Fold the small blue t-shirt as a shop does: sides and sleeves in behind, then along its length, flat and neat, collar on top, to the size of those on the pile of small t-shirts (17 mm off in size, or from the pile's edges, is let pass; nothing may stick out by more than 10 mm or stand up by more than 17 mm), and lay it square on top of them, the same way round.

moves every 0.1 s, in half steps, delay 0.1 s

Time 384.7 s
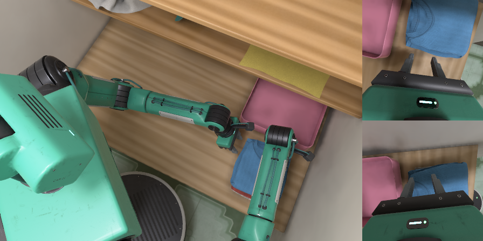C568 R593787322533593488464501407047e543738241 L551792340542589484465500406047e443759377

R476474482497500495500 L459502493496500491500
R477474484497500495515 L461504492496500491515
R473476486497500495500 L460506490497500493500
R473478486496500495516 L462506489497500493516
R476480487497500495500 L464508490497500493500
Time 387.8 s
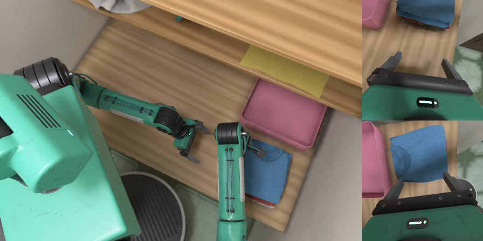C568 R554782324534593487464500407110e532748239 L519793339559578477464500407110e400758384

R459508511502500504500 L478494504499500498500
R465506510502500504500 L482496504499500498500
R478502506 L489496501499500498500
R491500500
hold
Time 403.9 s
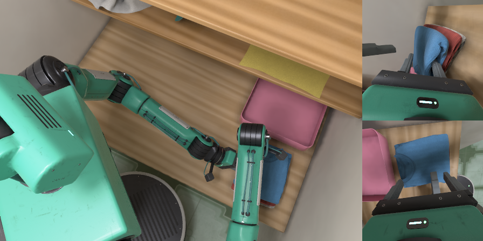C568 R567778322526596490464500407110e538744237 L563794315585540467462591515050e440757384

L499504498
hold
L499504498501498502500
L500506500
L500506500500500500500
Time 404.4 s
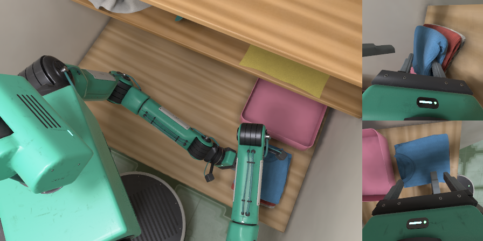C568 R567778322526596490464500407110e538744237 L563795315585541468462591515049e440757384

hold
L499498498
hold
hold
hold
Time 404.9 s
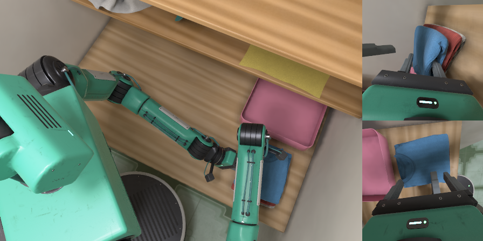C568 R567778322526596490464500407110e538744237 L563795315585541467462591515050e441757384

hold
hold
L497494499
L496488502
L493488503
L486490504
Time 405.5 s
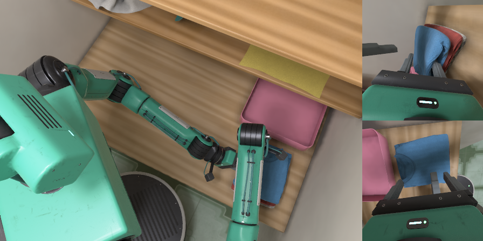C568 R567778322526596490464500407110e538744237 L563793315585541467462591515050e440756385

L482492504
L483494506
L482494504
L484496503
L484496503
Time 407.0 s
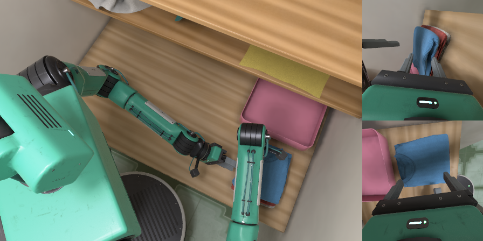C568 R567778322526596490464500407110e538744237 L550791318585541467462591515050e428756390

hold
hold
R492500497502500504500 L487498501500500500503
R483502497503500505485 L475496503500500500505
R479504497503500507500 L469496504
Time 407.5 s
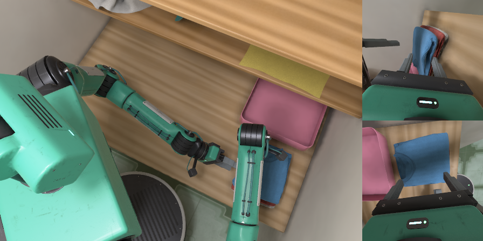C568 R565778322523597491464500407110e537744236 L547791319585541467462591515055e425756391

R479506497503500507469 L470496501
R480510496504500509500 L471496500
R481510498502500510485 L471498500500500500505
R481510498502500510500 L471498500
R480512496504500509484 L471498500
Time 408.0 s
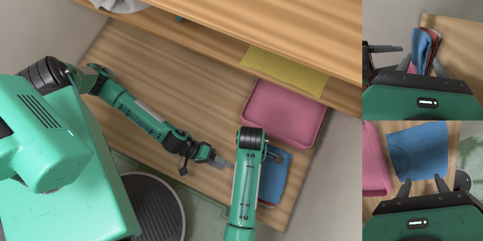C568 R560781321515599494464500407064e535746235 L539791319585541467462591515060e418756392

R480514494504500509500 L471496500
R482514495504500509485 L471496500500500500505
R484514494504500509500 L471498498
R484518494504500509484 L471498498
R484520494503500507500 L470498497
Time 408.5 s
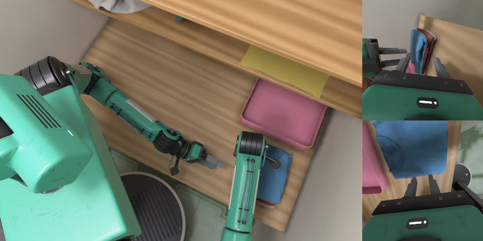C568 R556786320506600498464500407016e531749232 L531790319585541467462591515065e411755392

R486522493503500507500 L471496496500500500505
R490522494503500505500 L471498496
R494522496502500504500 L471498496
R496522497502500504500 L471498496
R498522496 L472500498500500500505
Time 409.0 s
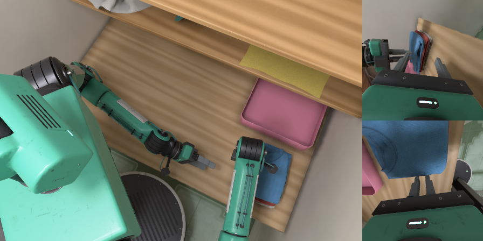C568 R553792319501600500464500407016e529751230 L524790319585541467461591515070e404754392

R501522497501500502500 L483500497
R499522498 L494498496
R499522498
R501520497 L499498498500500500505
R501518497
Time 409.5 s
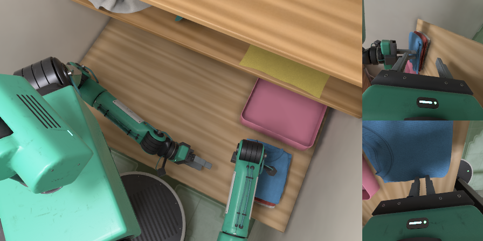C568 R554799319500600500464500407016e528752230 L522790318585541467461591515080e402754392

R501516497
hold
R499502498
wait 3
R499502498
R499504498
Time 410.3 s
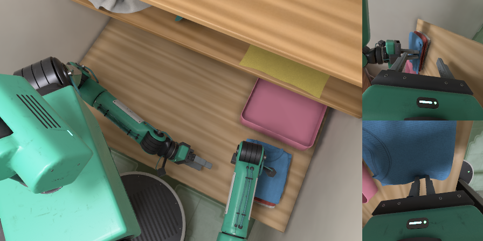C568 R554801319500600500464500407016e527752229 L522790318585541467461591515080e402754392

R499504498
R499504498
hold
R499502498
R499504498
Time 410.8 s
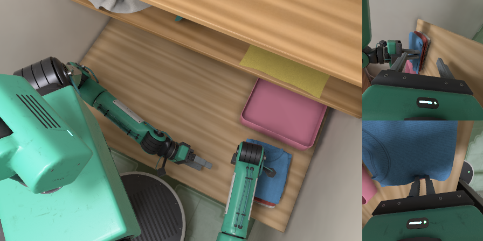C568 R554802319500600500464500407016e527752229 L522790318585541467461591515080e402754392

hold
R497502499
R497502499
R499504498
R499504498
hold
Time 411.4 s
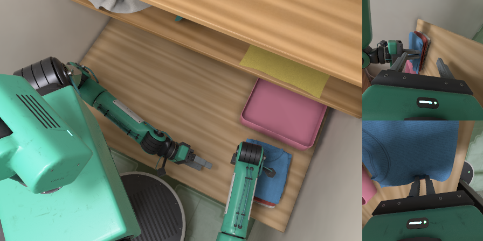C568 R554803319501600500464500407016e527752229 L522790318585541467461591515080e402754392

R499504498
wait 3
R498494496501500502500 L497500504493496503503
R498484496 L495502509486492509504
R498478496 L494502510484490512500
R498476496 L494500510482490513506
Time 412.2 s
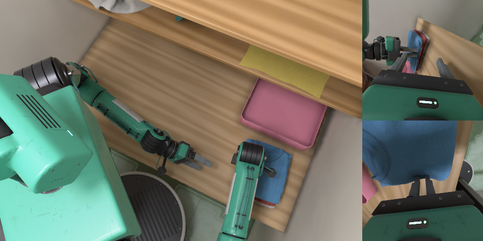C568 R554801319500600500464500407016e527752229 L521790320584543467457590507080e401754392

R500474496 L494500511481488516500
R500474496 L495502513481488516508
R502474490 L495500513481488516500
R501474484 L493500512481486516500
R501478479 L494500511481486516500
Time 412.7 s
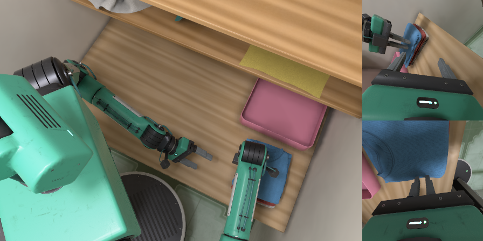C568 R555794317500600500464500407016e529751227 L520791324581549469444581483088e400752393

R503484474 L494502511481486516504
R505492469 L495502513479484517500
R505502469 L493502514479484517500
R505508473 L493500514481484516500
R502512481 L493502514481484516504
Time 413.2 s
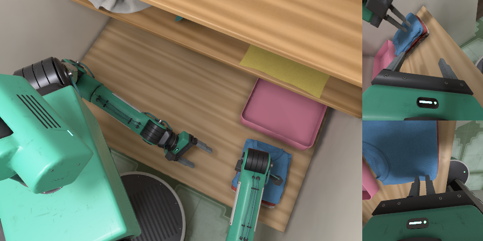C568 R556793309500600500464500407016e530750220 L519792328578555470437566459092e398752394

R501514488 L493502514482484517500
R501518493 L493502514482484517500
R498522496 L495502513481482516500
R498524496 L493502514481482516504
R499524498 L493500514481482516500
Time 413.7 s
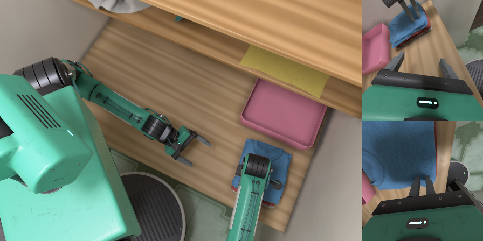C568 R557798308500600500464500407016e529751219 L517792332573562471437547438100e396752393

R499524498 L493500514481480516500
R497514499 L495502513483480515500
L494502511483482515504
L495500513484482517500
R499500498 L495500513485482516500
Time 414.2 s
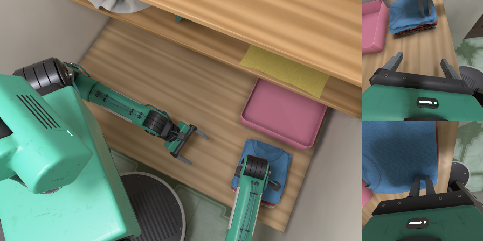C568 R557802308500600500464500407016e528751219 L516793336569567473444525421104e395752391

L495500513486480513500
L493502512486480513504
L494502511486482513500
L496500511485484511500
L494502511486482513500
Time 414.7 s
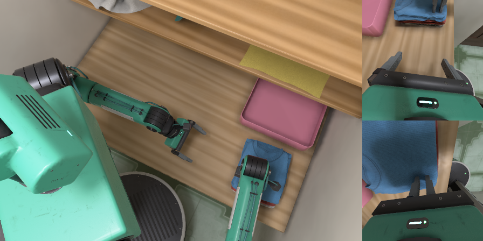C568 R557802308500600500464500407016e528751219 L515794340565572475457507410108e393754388

L495500509490484511500
L495500504494490505500
hold
hold
L500498500
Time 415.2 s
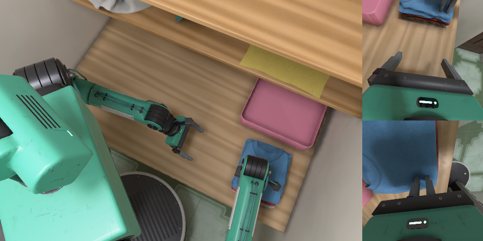C568 R557802308500600500464500407016e528751219 L514794341563574476464500407108e392754387

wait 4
R499504498
hold
R497502499
R497502499
R499504498
R499504498
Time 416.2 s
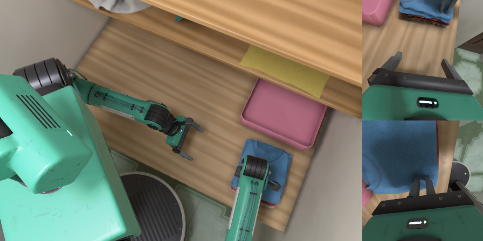C568 R557802308500600500464500407016e528751219 L514794341563574476464500407108e392754387

R497504499
hold
R499504498
hold
R498506496
hold
R497504499
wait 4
R498490501
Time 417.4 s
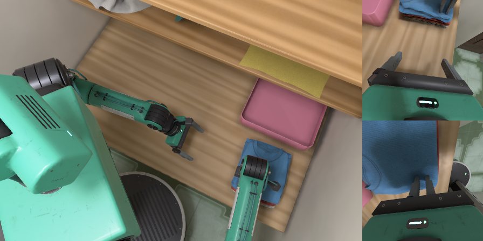C568 R557802308500600500464500407016e528751219 L514794341563574476464500407108e392754387

R498482501
R500478504
R500476509
R500476513
R500480520
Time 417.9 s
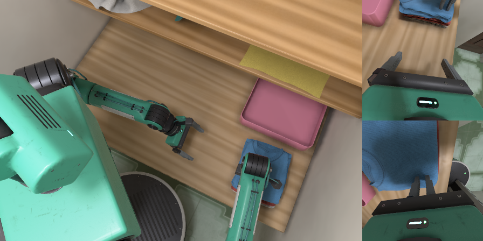C568 R557798309500600500464500407016e529750221 L514794341563574476464500407108e392754387

R500484529
R501488535
R501492535
R501496535
R504500536500500500500 L499498498
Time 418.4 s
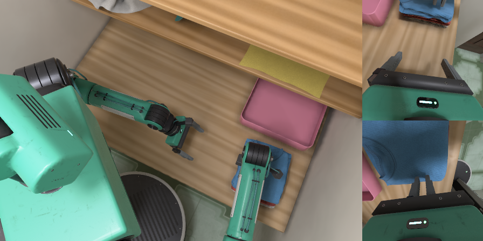C568 R557795317500600500464500407016e531750228 L514794341563574476464500407108e392754387

R502504537
R501506530
R500508524
R501512515
R500518509
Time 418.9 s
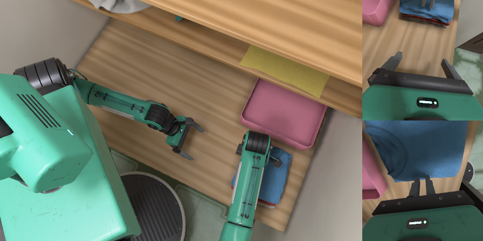C568 R558796326499600500464499407016e531749237 L514794341563574476464500407108e392754387

R500522504
R498524501
R499514498
R499504498
hold
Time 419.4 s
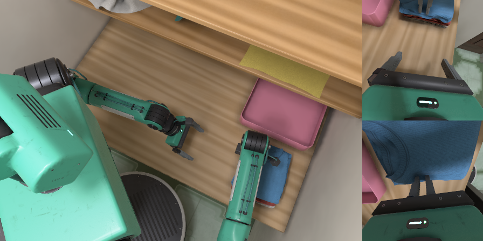C568 R558802328499600500464500407016e530749239 L514794341563574476464500407108e392754387

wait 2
R497502499
R497504499
R499506498
R499506498
hold
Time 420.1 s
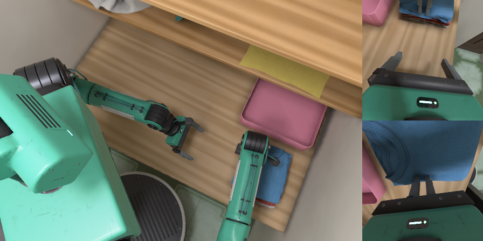C568 R558803328500600500464500407016e530749239 L514794341563574476464500407108e392754387

R499504498
hold
R499504498
hold
R496506497
hold
R499504498
hold
hold
R498506496
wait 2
R499492498
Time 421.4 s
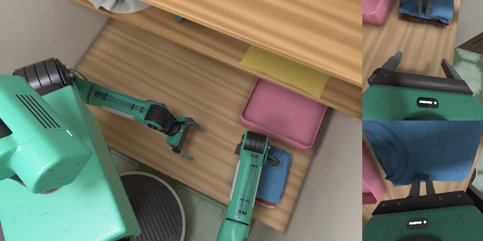C568 R558803328500600500464500407016e530749239 L514794341563574476464500407108e392754387

R499486498
R501482502
R500476504
R502474510
R507476514
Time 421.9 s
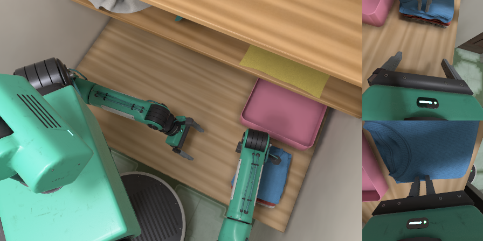C568 R559798329500600500464500407016e531748240 L514794341563574476464500407108e392754387

R511482519
R513490523
R513500523
R511508524
R507514514
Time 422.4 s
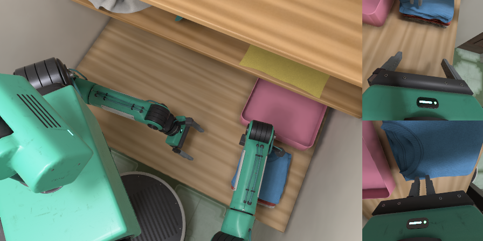C568 R562797336499600500464499407016e533746247 L514794341563574476464500407108e392754387

R503516505
R501518502
R500520500
R499512498
R499504498
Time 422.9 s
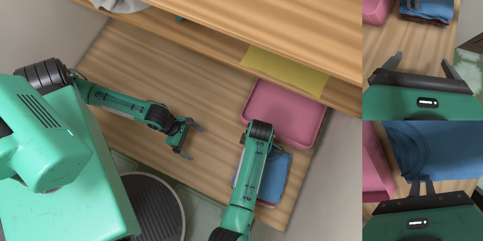C568 R563802337499600500464499407016e532746249 L514794341563574476464500407108e392754387

hold
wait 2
R498502496
R498504496
R499506498
R499506498
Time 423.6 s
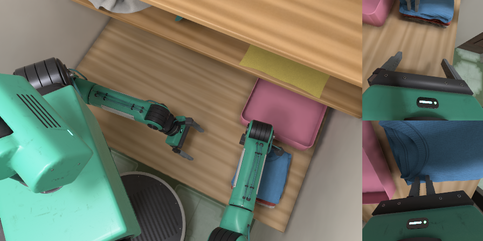C568 R563803337500600500464500407016e532746249 L514794341563574476464500407108e392754387

hold
hold
R499506498
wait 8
R497488495
R496478491502502499500
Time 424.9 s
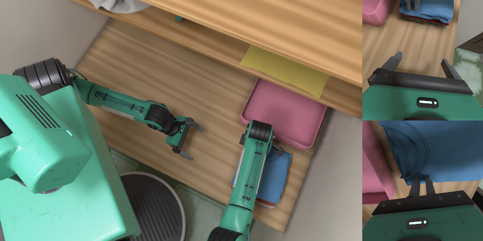C568 R563803337500600500464500407016e532746249 L514794341563574476464500407108e392755387

R494474487
R492474484500500500500
R491476482
R490480478500500500484
R489484472
